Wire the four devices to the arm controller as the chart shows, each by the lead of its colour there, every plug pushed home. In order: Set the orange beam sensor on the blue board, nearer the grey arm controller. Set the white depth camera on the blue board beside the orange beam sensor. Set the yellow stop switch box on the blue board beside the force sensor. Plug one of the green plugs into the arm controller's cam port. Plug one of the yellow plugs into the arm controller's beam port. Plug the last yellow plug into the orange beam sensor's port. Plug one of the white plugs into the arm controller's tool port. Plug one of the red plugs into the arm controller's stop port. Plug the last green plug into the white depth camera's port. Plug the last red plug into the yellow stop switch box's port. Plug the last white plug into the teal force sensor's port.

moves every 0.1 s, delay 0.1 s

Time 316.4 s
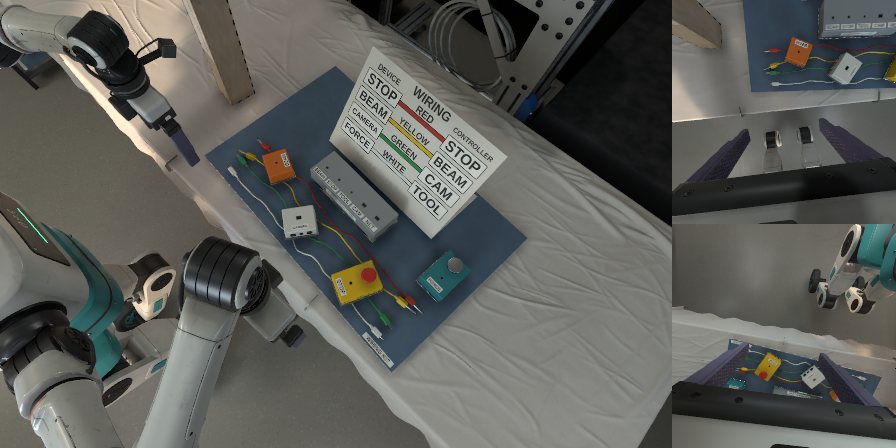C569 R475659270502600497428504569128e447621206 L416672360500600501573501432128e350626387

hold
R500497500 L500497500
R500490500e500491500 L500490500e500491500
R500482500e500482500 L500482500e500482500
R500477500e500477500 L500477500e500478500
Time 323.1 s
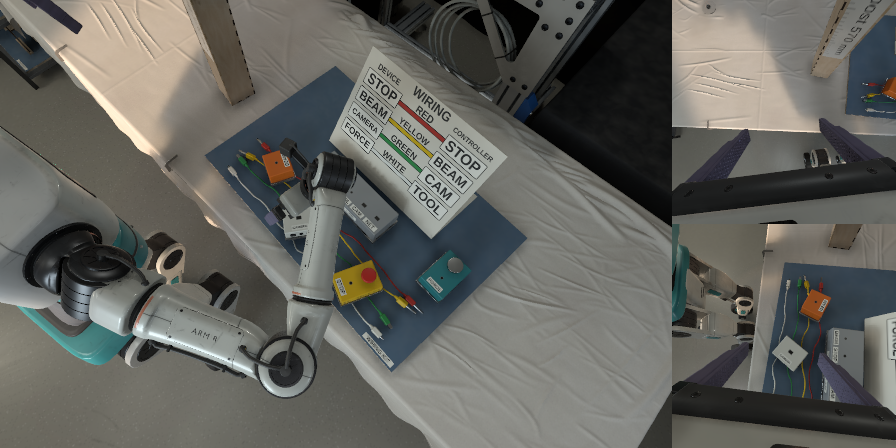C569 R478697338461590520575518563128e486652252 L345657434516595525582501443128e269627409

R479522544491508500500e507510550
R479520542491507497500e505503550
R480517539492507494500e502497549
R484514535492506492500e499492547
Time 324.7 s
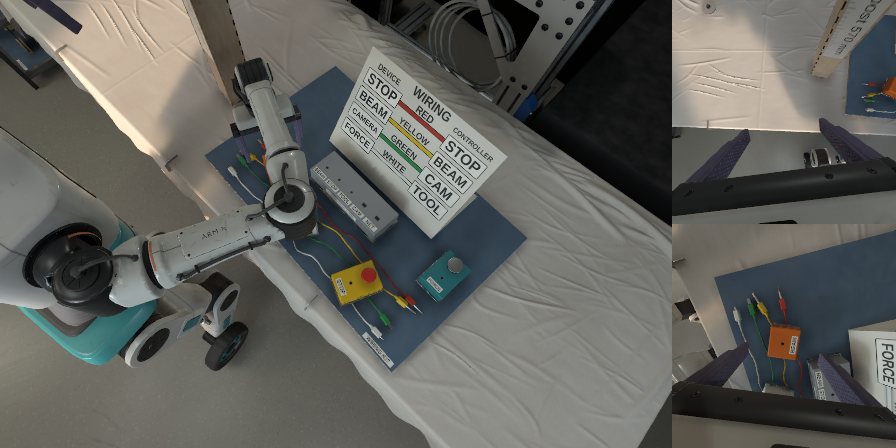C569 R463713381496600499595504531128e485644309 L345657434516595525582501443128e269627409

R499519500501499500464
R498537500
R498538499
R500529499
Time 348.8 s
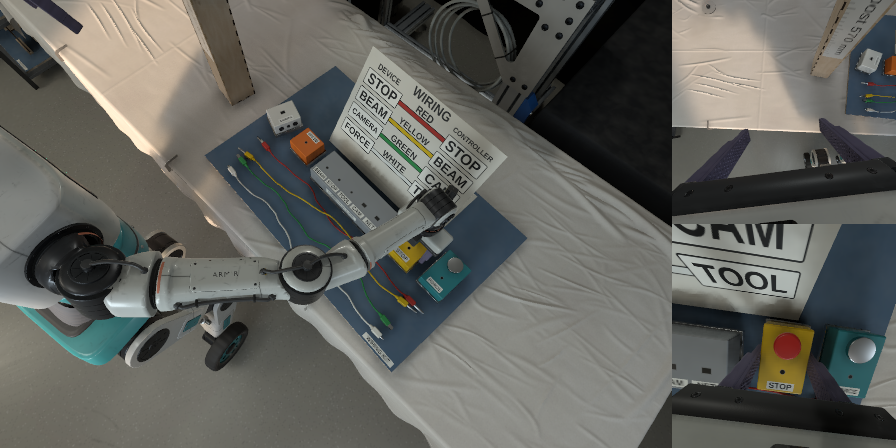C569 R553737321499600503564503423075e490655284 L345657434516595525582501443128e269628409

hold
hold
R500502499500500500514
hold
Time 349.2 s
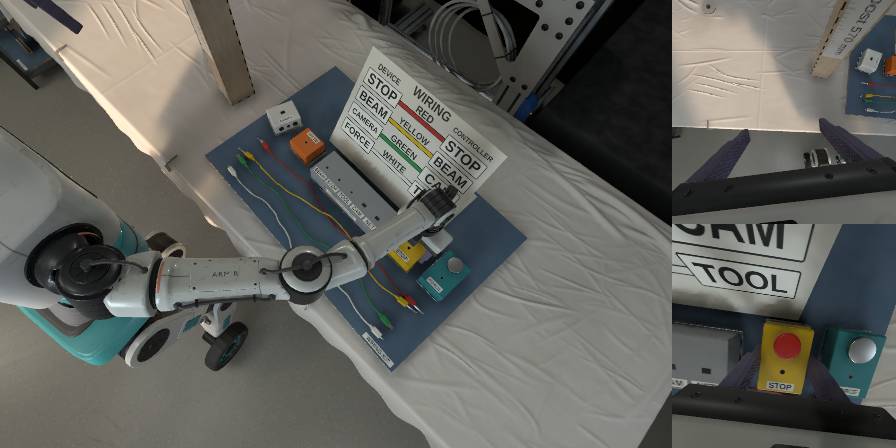C569 R553737321499600503564503423075e490655284 L345657434516595525582501443128e269628409

hold
hold
R500501499
hold
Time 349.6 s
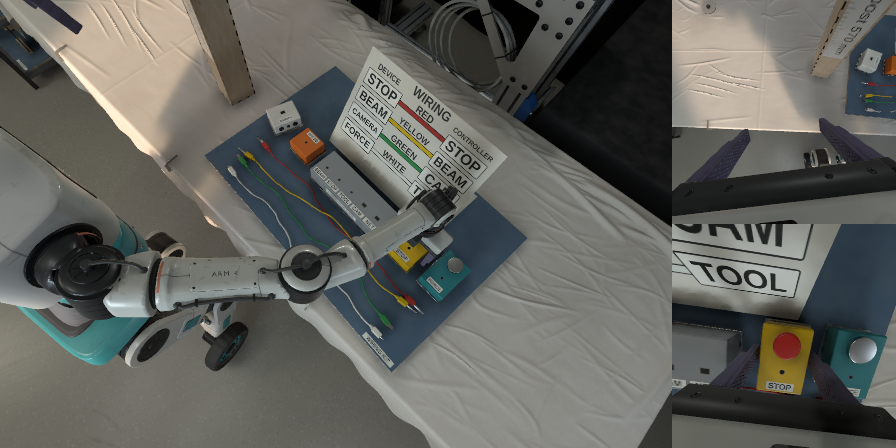C569 R553738321499600503564503423089e489655284 L345657434516595525582501443128e269628409

R499496500
R499477501
R499457501
R499456500
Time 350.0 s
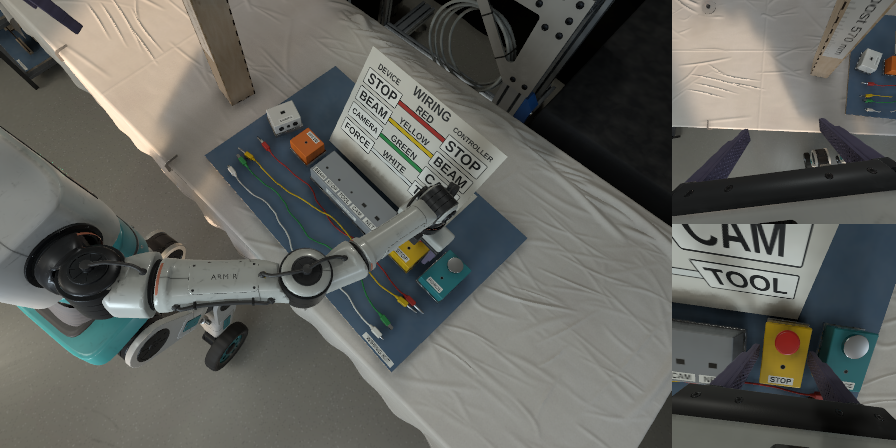C569 R553731321499600503564503423089e490653282 L345657434516595525582501443128e269628409

R499467499500501500460
R499475499502507498460
R498477497504513495460
R495478492504516494460
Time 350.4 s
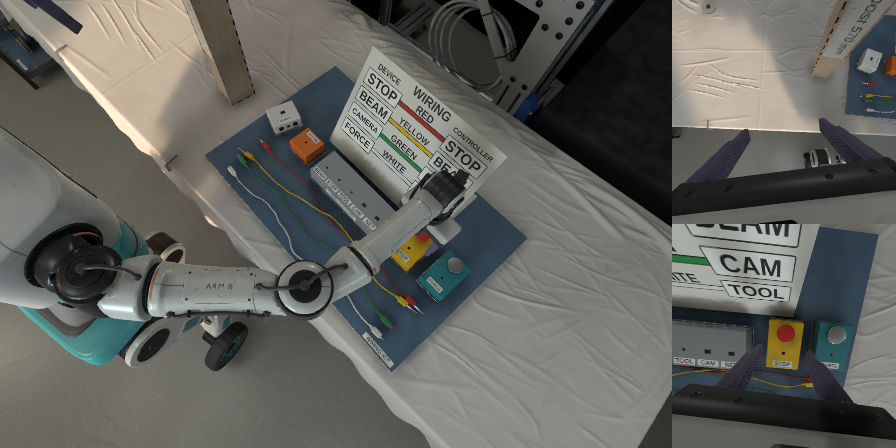C569 R552716321503600505558503419067e491647276 L345657435516595525582501443128e269628409

R493479489504517494500
R492482487504517494500
R490485486504516493500
R489489484503516493500
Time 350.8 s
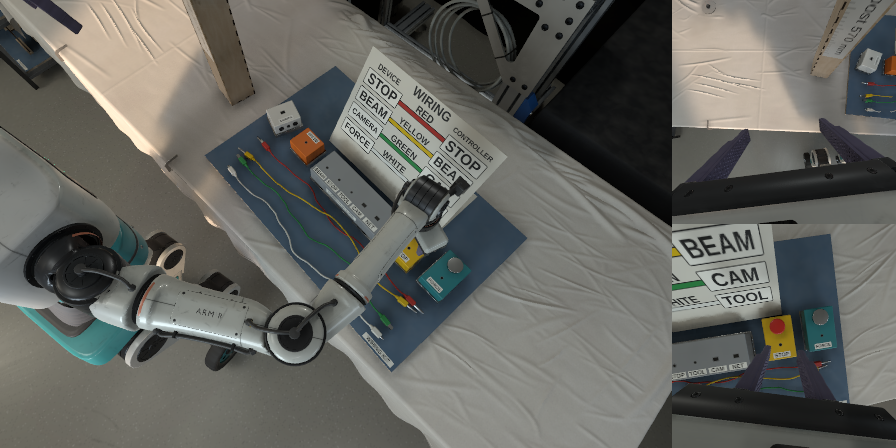C569 R549708316515598509536503407049e489644259 L345657434516595525582501443128e269628409

R489492481502517493500
R489493480502517493500
R488494480501516493500
R488497480501516493500
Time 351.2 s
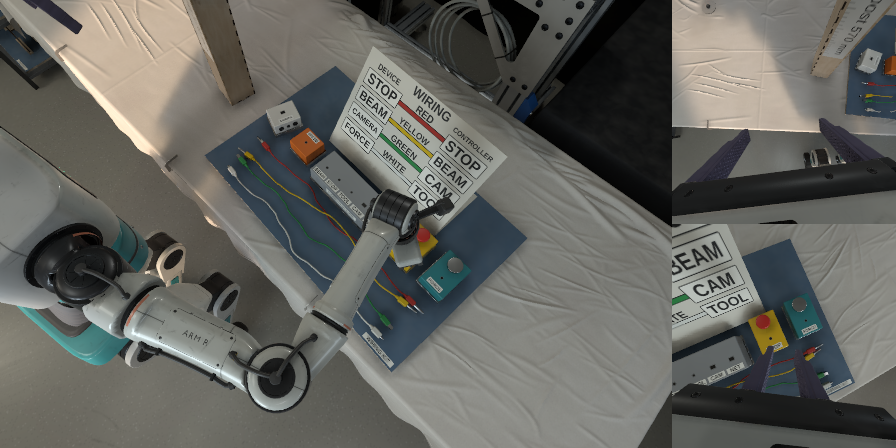C569 R544704308529595507511503401038e484642245 L345657434516595525582501443128e269628409

R489501480500516493500
R489504479500517493500
R488505479499517493500
R488507480498516493500
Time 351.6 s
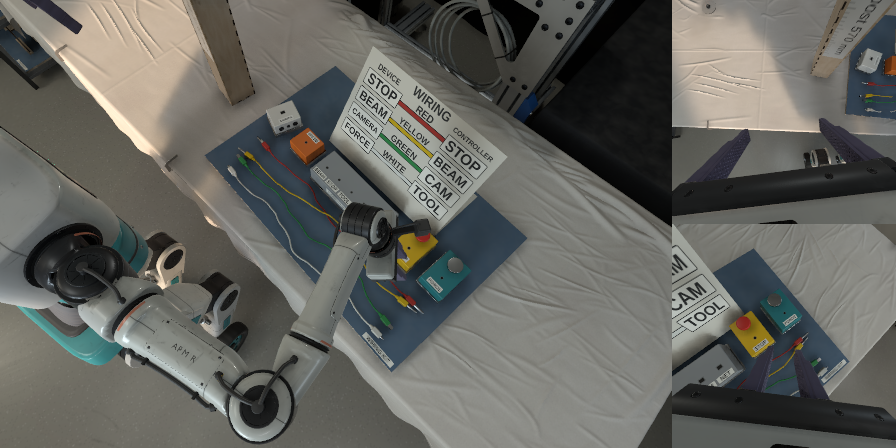C569 R539704299541591498487504401038e479640236 L345657434516595525582501443128e269628409

R489510480498516493500
R490512481498517493500
R490513482497517493500
R491515483497516493500
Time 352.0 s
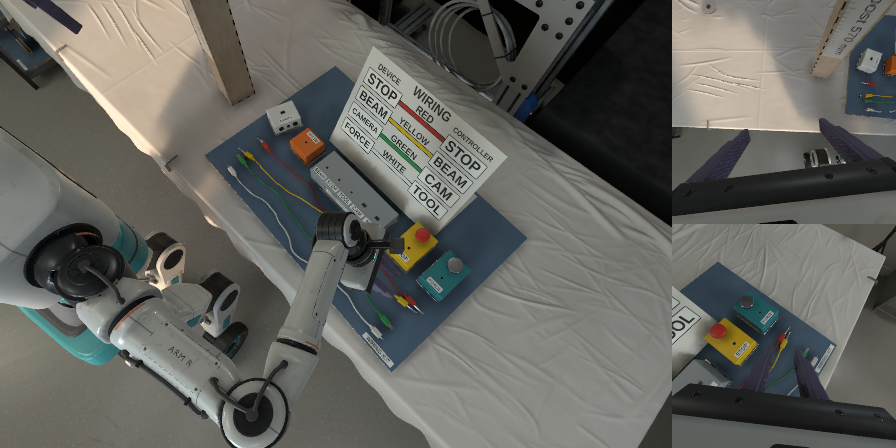C569 R534709290548586484463504407038e477639233 L345657434516595525582501443128e269628409

R493518484496516494500
R495519487496517494500
R496520490495517494500
R497521491495517494500
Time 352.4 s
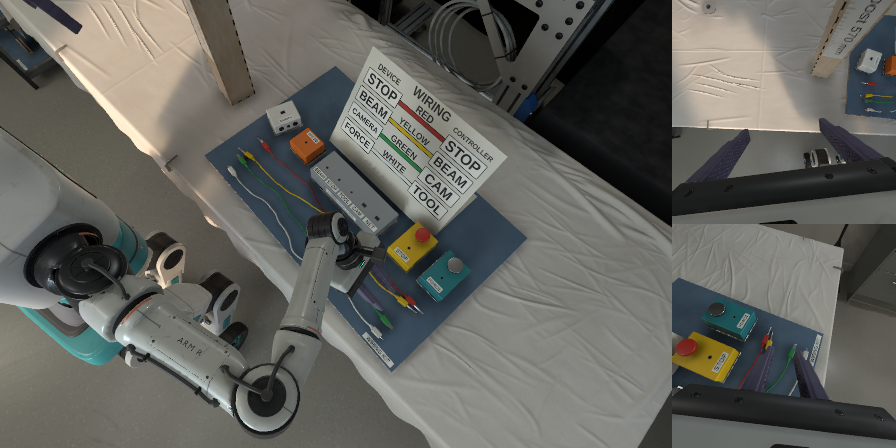C569 R531717284551580467441504419038e479641237 L345657434516595525582501443128e269628409

R498522492495516494500
R500523494494516494500e513511530
R501523495494515495500
R501515498497509497500
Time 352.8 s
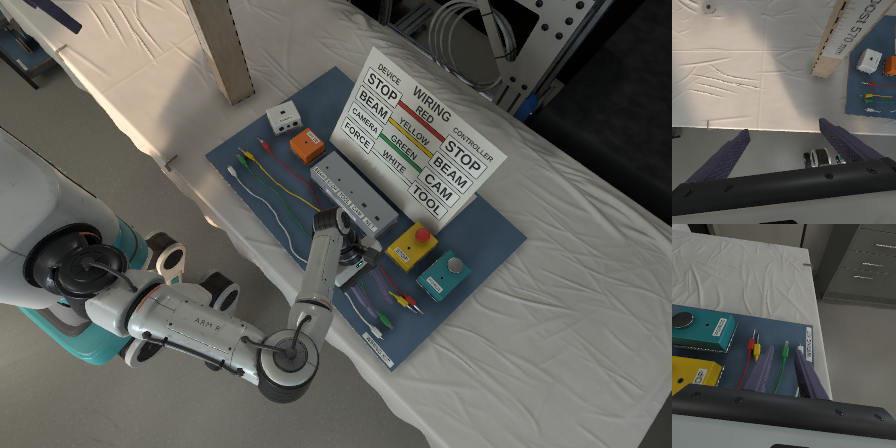C569 R531727281547571448423504436038e485647248 L345657434516595525582501443128e269627409

R499509499499503500500
hold
hold
hold
R505509492501498499483
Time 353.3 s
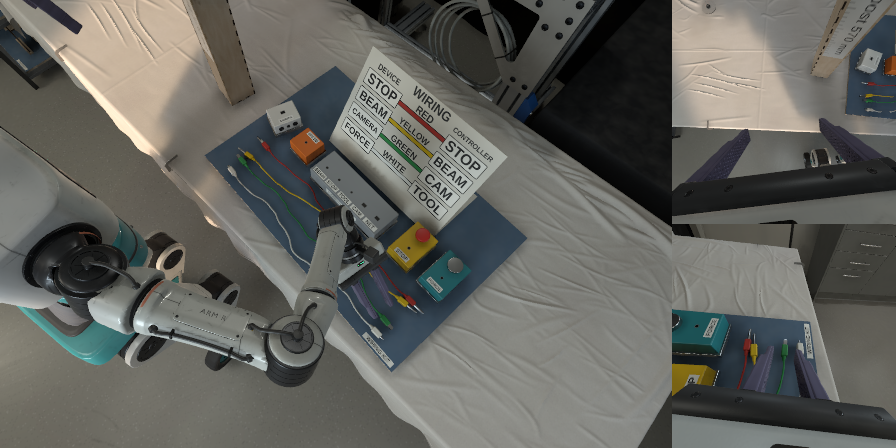C569 R531730280544570444420503440038e486649254 L345657434516595525582501443128e269627409

R509517485501496499500
R508518486
R505514493
R502512498
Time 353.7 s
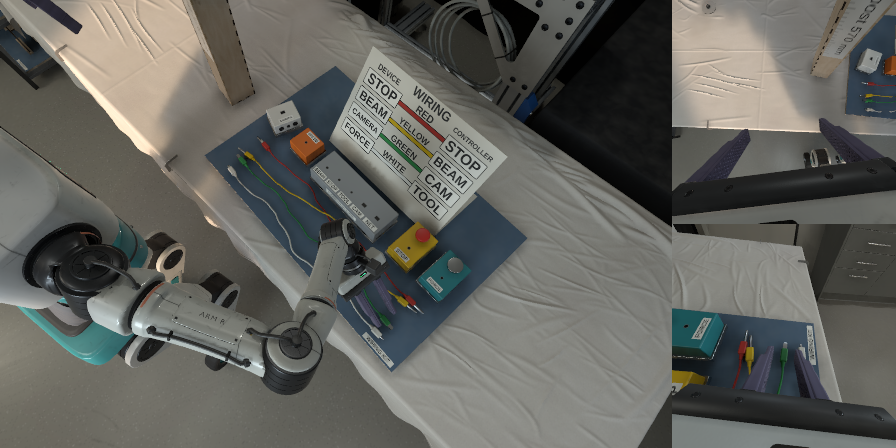C569 R534736276547570446422504438038e486650251 L345657434516595525582501443128e269627409

R500510500
R499506500
hold
hold
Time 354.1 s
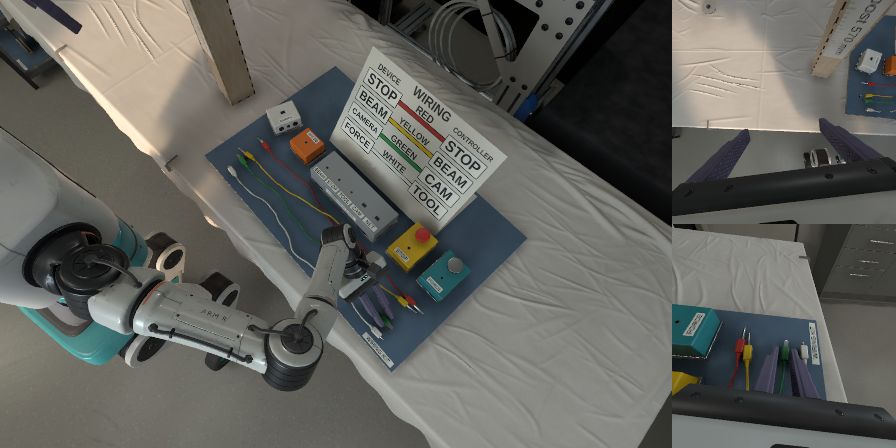C569 R534740275547570446422505438021e486651252 L345657434516595525582501443128e269627409

R500502499500500500479
hold
hold
hold
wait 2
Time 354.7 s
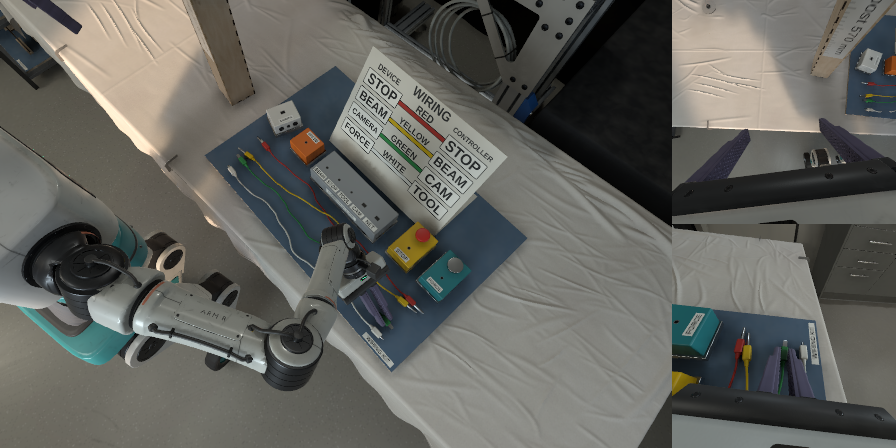C569 R534739275547569446422504438013e486651253 L345657434516595525582501443128e269627409

hold
R500498500
R500492500
R500485499
R500483499
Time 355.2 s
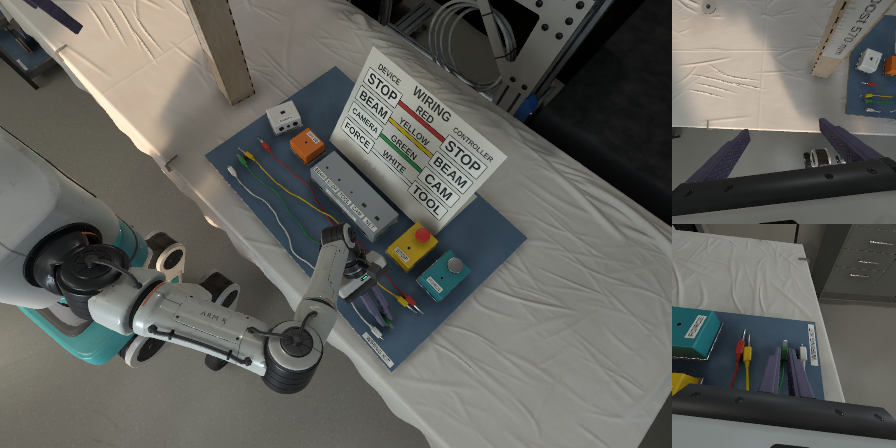C569 R534737275547570446422505438013e486650252 L345657434516595525582501443128e269627409

R500489499
R500496500
hold
hold
hold
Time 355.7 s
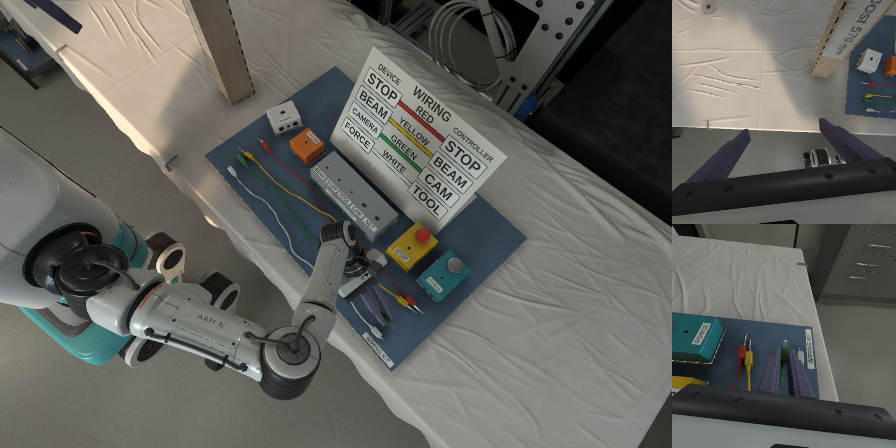C569 R534733275547570446422505438013e485649250 L345657434516595525582501443128e269627409

hold
hold
R500501500
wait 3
R500487503506499505500
R500475508512499510500
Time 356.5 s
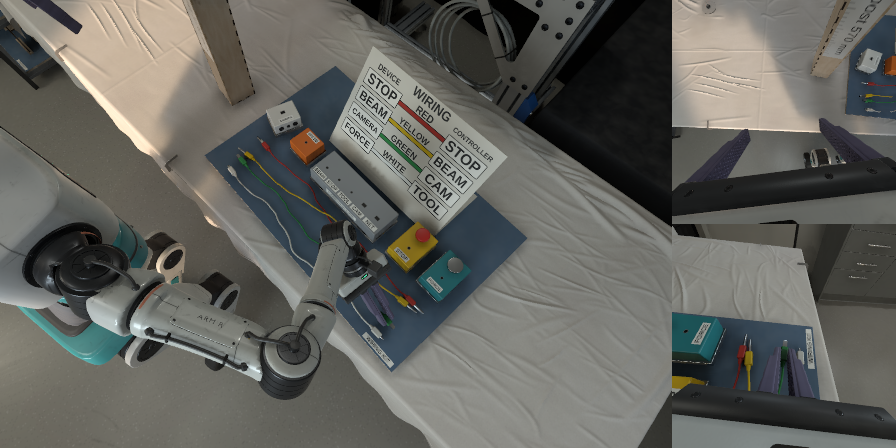C569 R534734275547570446422505438013e485649250 L345657434516595525582501443128e269627409

R498472516515500512500
R497475524515500512500
R496478528515500512500
R494481529514500512500
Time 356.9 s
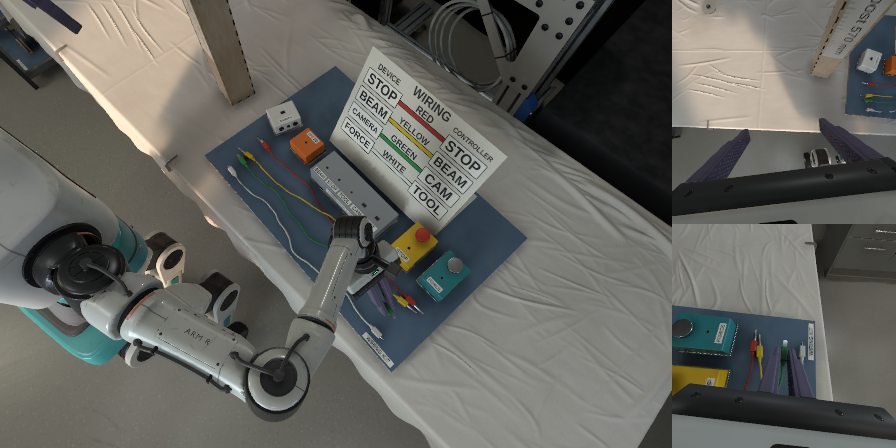C569 R533722282535586463422505438013e482643242 L345657434516595525582501443128e269627409

R494485529514499512500
R495488531515499512500
R495489532515500512500
R495490534515500512500
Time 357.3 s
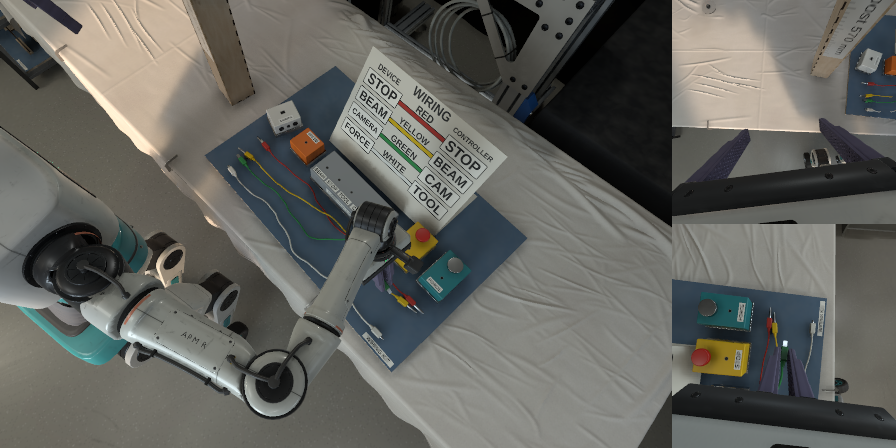C569 R531715295518597483421504438013e482642243 L345657434516595525582501443128e269627409

R494493535515499511500
R494494535515499511500
R494495534514499512500
R493497534514499512500
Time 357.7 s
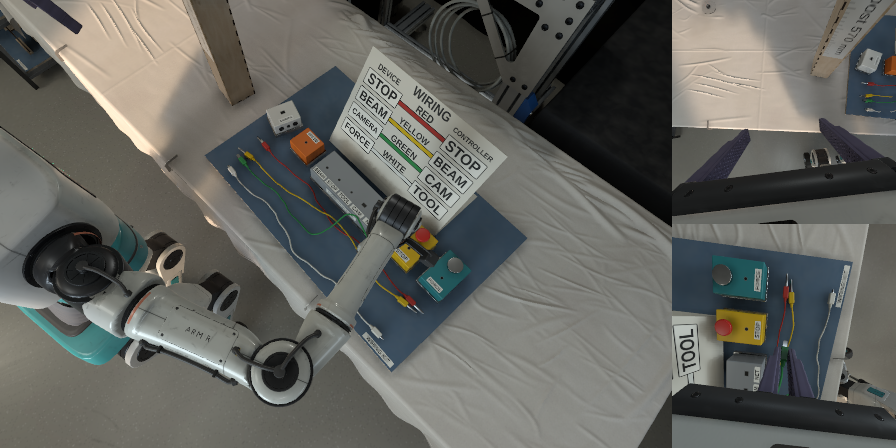C569 R529711310501600506421504439013e484642247 L345657434516595525582501443128e269627409

R494499534515500512500
R495500534515500512500
R494500535515500512500e506504518
R494500536514500512500
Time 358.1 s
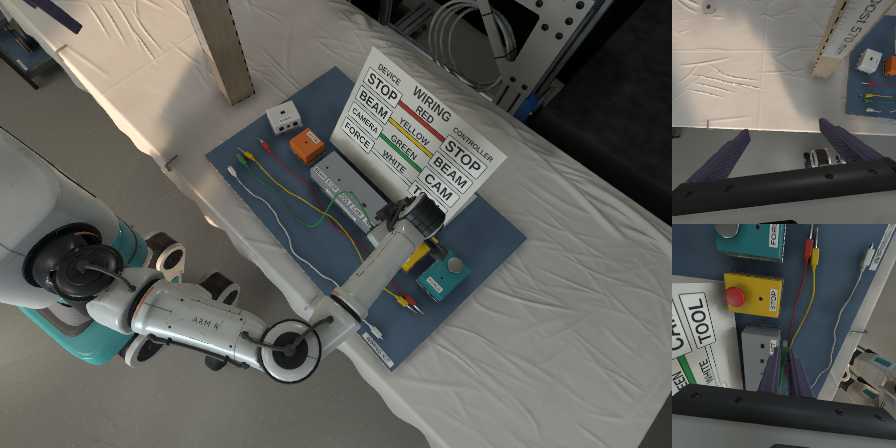C569 R526710325482594528421503439013e487645254 L345657434516595525582501443128e269627409

R494501535514499512500
R493504534514499512500
R495508530514500511500
R496512525512500510500
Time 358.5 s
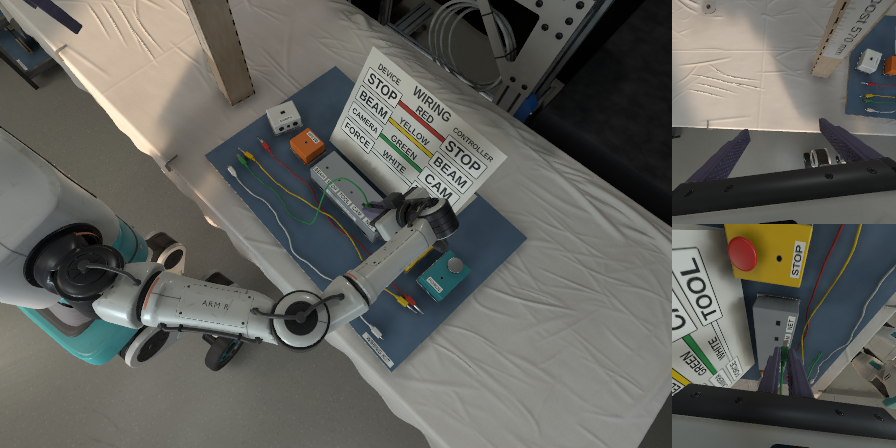C569 R524711340465581547422501438013e490649266 L345657434516595525582501443128e269627409

R497513515507500506500
R499511506
R500507500
R500505499
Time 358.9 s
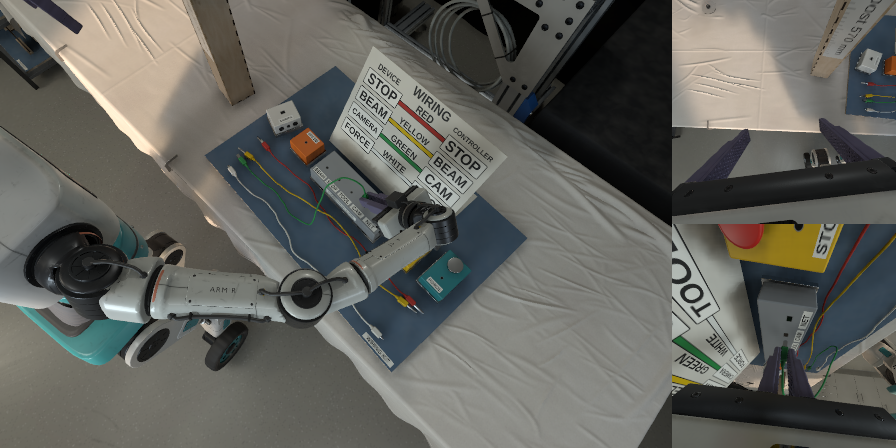C569 R523716348457571556421501438013e490655274 L345657434516595525582501443128e269627409

hold
R500501500
hold
hold
R500502500
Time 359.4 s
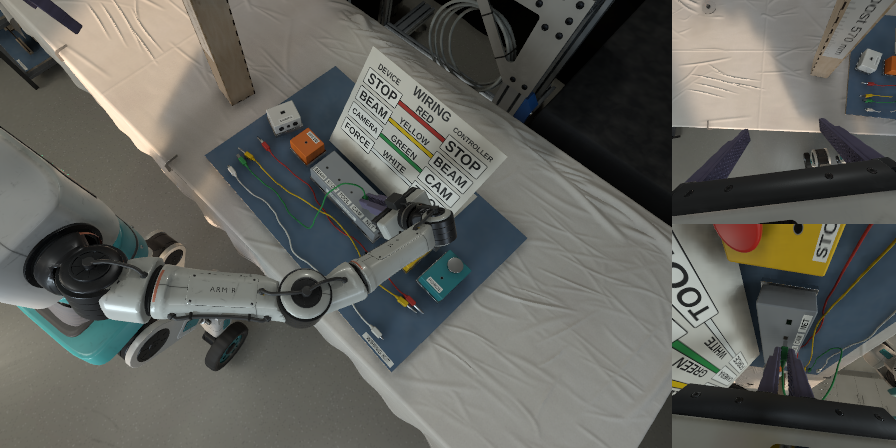C569 R523717347458572555421501438013e490655274 L345657434516595525582501443128e269627409

R501504499
R501505499
R501505500
R501506501
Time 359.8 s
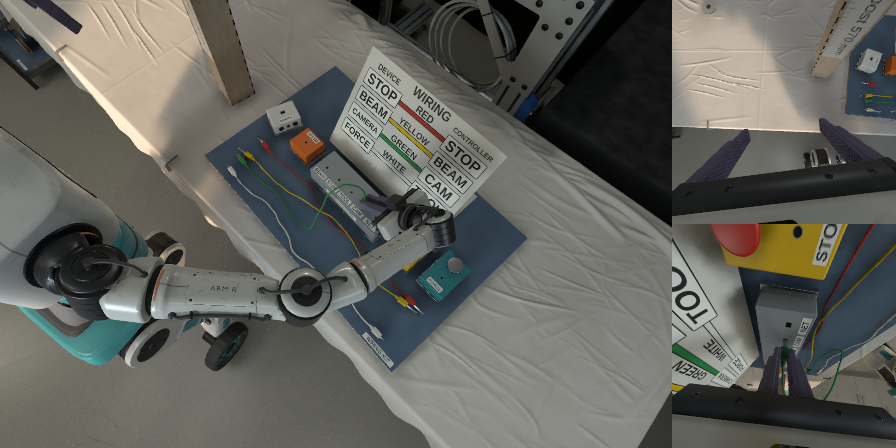C569 R523719347457572555421501438013e489656275 L345657434516595525582501443128e269627409

R500507501
R500507500
hold
hold
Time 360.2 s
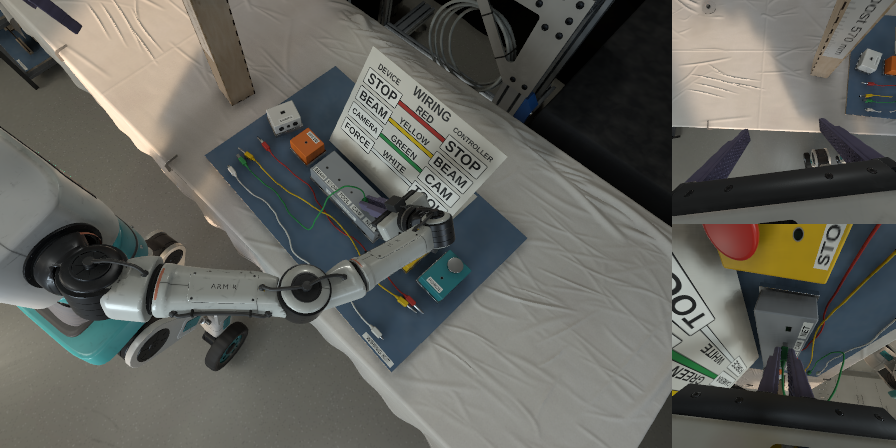C569 R523721347457571556422501438013e489657276 L345657434516595525582501443128e269627409

hold
hold
hold
hold
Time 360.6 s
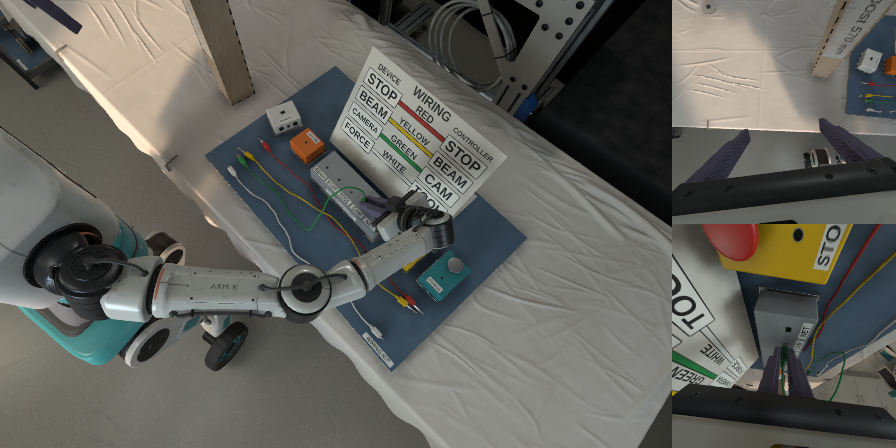C569 R523721347457571556422501438013e489657276 L345657434516595525582501443128e269627409

hold
R501504500
R501507500
R501510500
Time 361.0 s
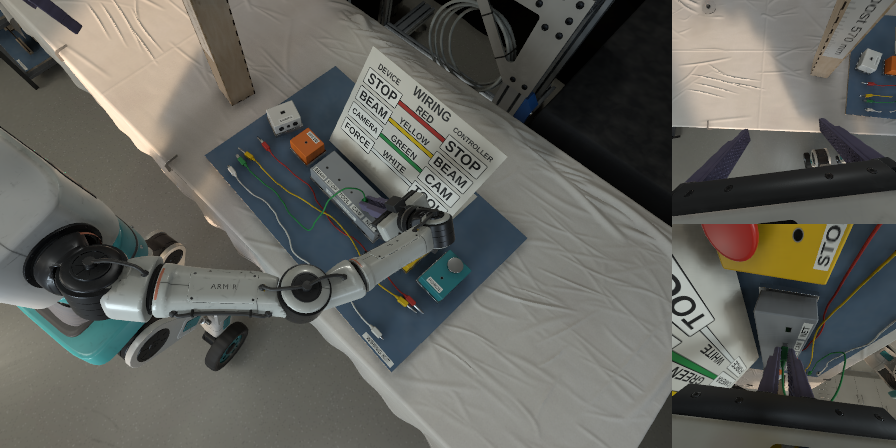C569 R523721347457571556421501438013e489657277 L345657434516595525582501443128e269627409

R501512499
R501513499
R500513499
R500514499
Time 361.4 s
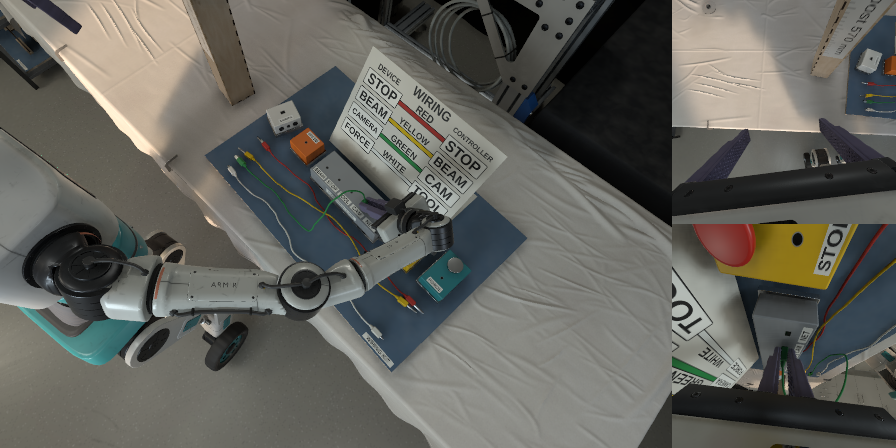C569 R523723347457570557421502438013e489658278 L345657434516595525582501443128e269627409

R500513499
R500509499
R499505499
R499504498
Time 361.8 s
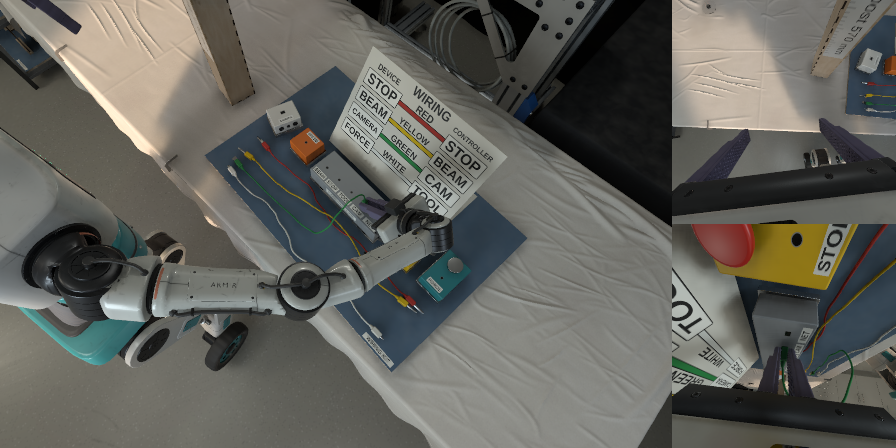C569 R523723347457570557421502438013e489658278 L345657434516595525582501443128e269627409

hold
hold
R500504499499500500514
R500504499499500500513
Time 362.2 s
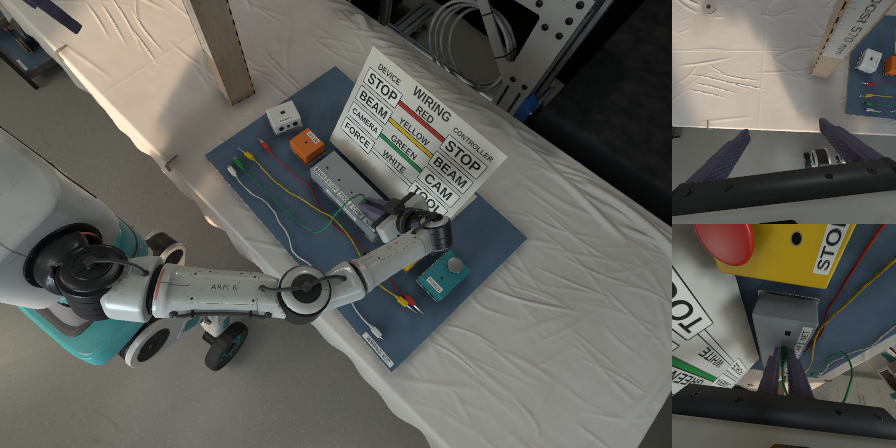C569 R523723347458571557421502439013e489658276 L345657434516595525582501443128e269627409

hold
R499501500
R500498499
R503493496
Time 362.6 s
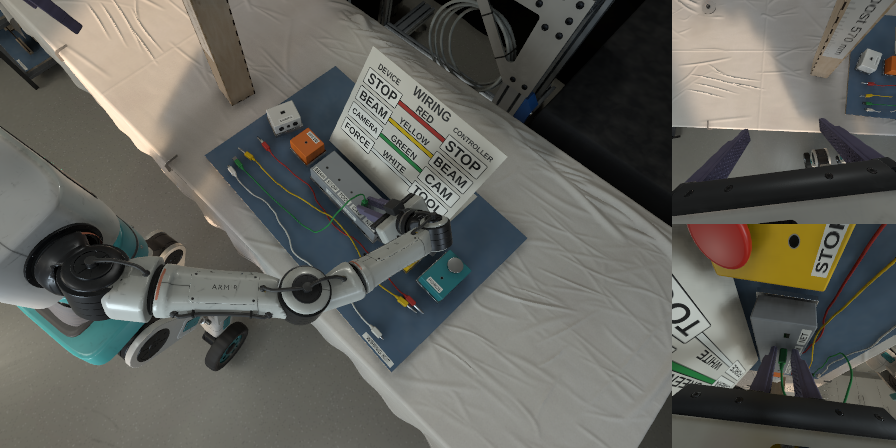C569 R523724347458571556421501438026e489658276 L345657434516595525582501443128e269627409

R506488493500500501500
R510483489
R512480489500500499512
R509475491495499495500
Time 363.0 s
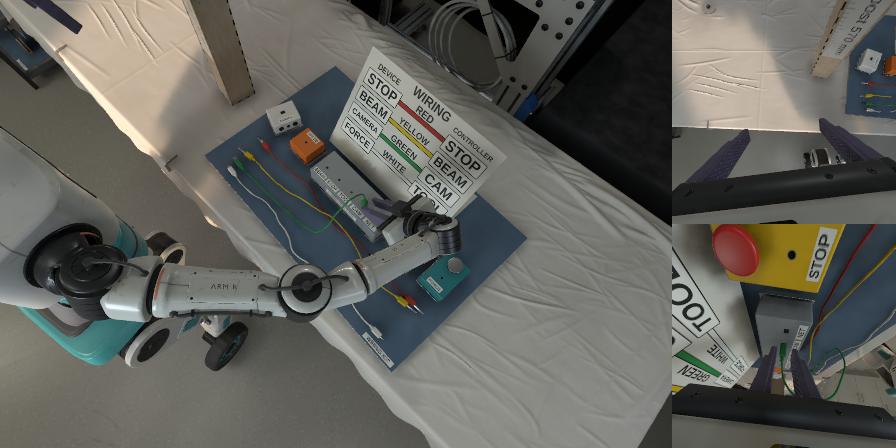C569 R526718343457571556421501439026e489656277 L345657434516595525582501443128e269627409

R505469494489498491500
R505466494487497489500
R506467491487497488500
R507470486487497488500
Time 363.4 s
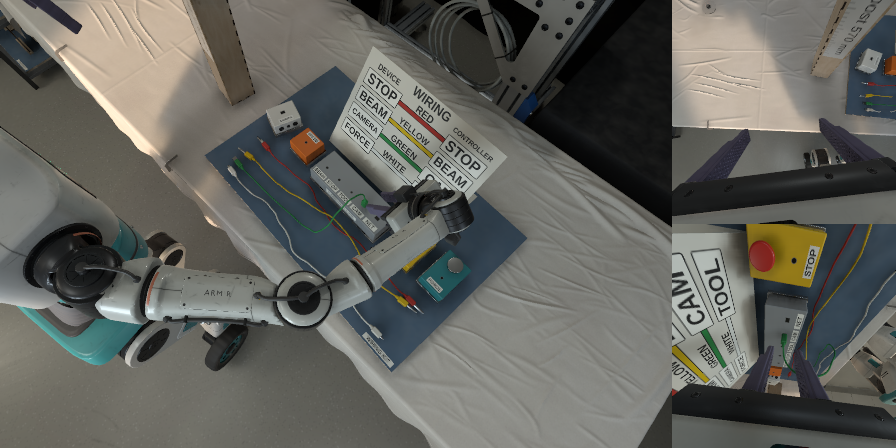C569 R529704340466584543423502436038e490647272 L345657434516595525582501443128e269627409

R508474480487497488500
R508479475488497488500
R507485470488497488500
R507493466487497488500
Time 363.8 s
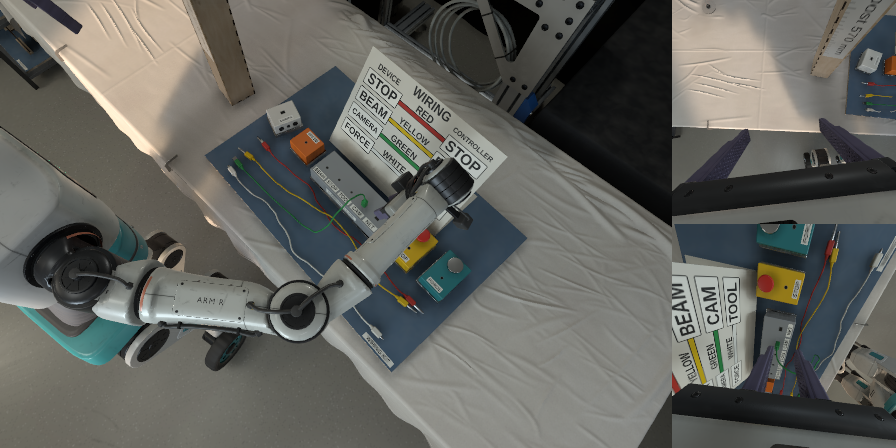C569 R532694331482595524427504432038e490640267 L345657434516595525582501443128e269627409

R507500465487497488500
R507505466488497488500
R507508467488498487500
R507512468488497487500
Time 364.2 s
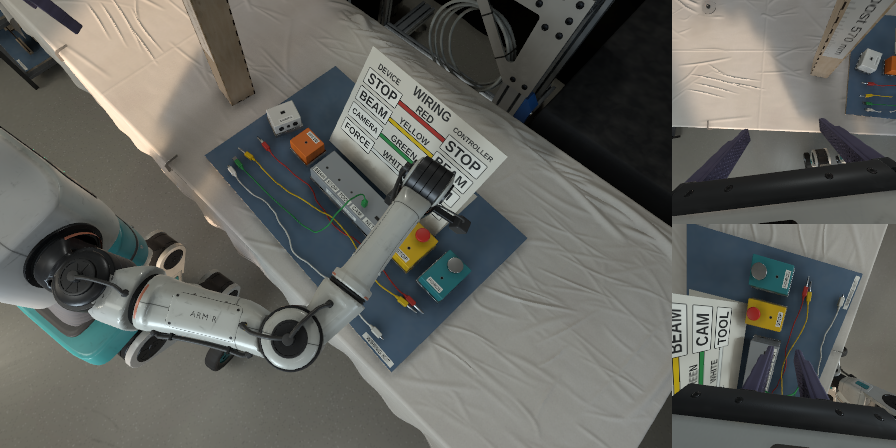C569 R535694315501600505430504429038e488638258 L345657434516595525582501443128e269627409

R507515470488497488500
R506519472489497487500
R505522474489497487500
R506525476489498487500
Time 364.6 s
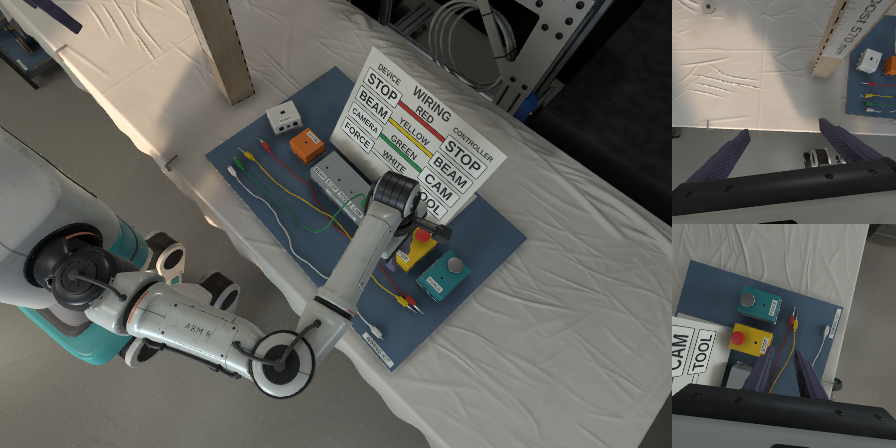C569 R538701302521597488434505425038e485640249 L345657434516595525582501443128e269627409

R507527479489498487500
R506529483489497487500
R505531485489497486500
R504532488489497486500
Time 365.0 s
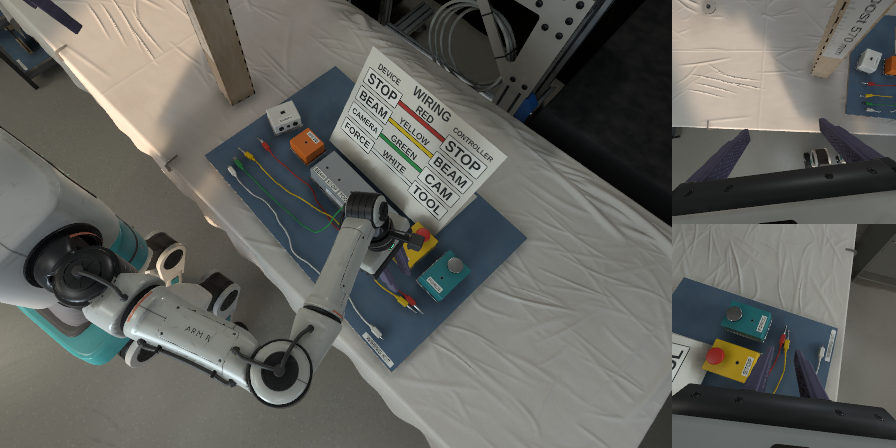C569 R540714294540587473438504422038e484642246 L345657434516595525582501443128e269627409

R503532491490497487500
R501529494491498488500e506506515
R500525496493498489500
R501516499496499494500
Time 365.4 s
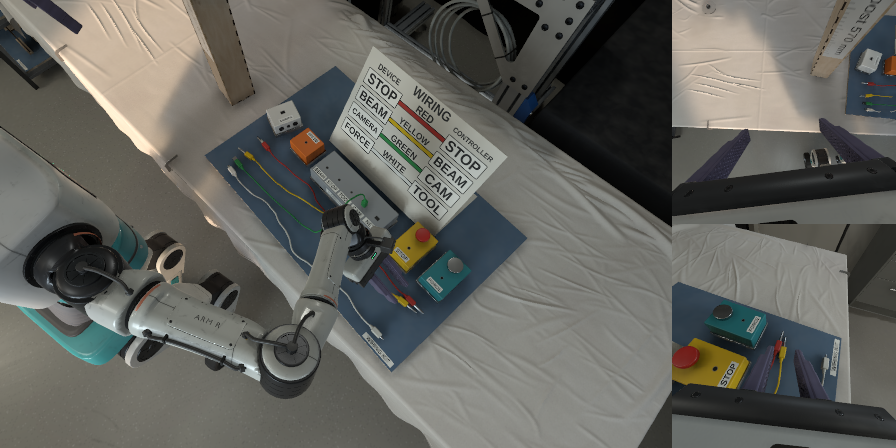C569 R541727290557573463442504419038e485645250 L345657434516595525582501443128e269627409

R500509499
R500503499500500500500
hold
hold
